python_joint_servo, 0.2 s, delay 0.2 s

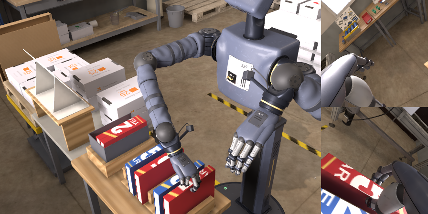R joints 93 6 -119 81 122 -30 -38, 488 116 179, 0 0 -100, -3 100 0, 28, tips 15 27 124, 24 69 125, 6 69 125, -9 40 58, -21 40 53. L joints 89 67 -49 103 78 -98 30, 515 374 524, 0 0 -100, -100 0 0, 96, tips 15 12 123, 21 -106 124, 4 -106 125, -13 -107 122, -28 -104 102. Torso joints 803. Camera 1057 779 1142, -47 -67 -57, -80 60 -6
right.servo_j([1.615, 0.111, -2.071, 1.410, 2.137, -0.517, -0.662])
right.gripper.move(0.028)
right.move_thumb(0.015, 0.027, 0.124)
right.move_index(0.024, 0.069, 0.125)
right.move_middle(0.006, 0.069, 0.125)
right.move_ring(-0.009, 0.040, 0.058)
right.move_little(-0.021, 0.040, 0.053)
left.servo_j([1.554, 1.175, -0.852, 1.800, 1.357, -1.715, 0.520])
left.gripper.move(0.096)
left.move_thumb(0.015, 0.012, 0.123)
left.move_index(0.021, -0.106, 0.124)
left.move_middle(0.004, -0.106, 0.125)
left.move_ring(-0.013, -0.107, 0.122)
left.move_little(-0.028, -0.104, 0.102)
torso.move(0.803)

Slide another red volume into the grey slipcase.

right.servo_j([1.806, 0.151, -1.993, 1.488, 2.223, -0.637, -0.600])
right.gripper.move(0.013)
right.move_thumb(0.019, 0.061, 0.109)
right.move_index(0.021, 0.049, 0.119)
right.move_middle(0.005, 0.051, 0.117)
right.move_ring(-0.011, 0.042, 0.056)
right.move_little(-0.021, 0.042, 0.051)
left.servo_j([1.548, 1.180, -0.853, 1.806, 1.357, -1.709, 0.523])
torso.move(0.805)
